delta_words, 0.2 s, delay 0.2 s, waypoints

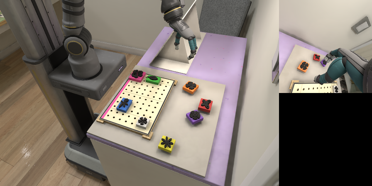R 131 412 614, -1 100 1, 58 2 -82, 57, tips 13 4 104, 18 74 105, 3 75 105. Camera 608, -5 70 71, 100 7 0

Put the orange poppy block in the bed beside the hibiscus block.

R right 40 down 124 near 10 ccw 13 tipright 1 open 1t500500500i500500500m500500500
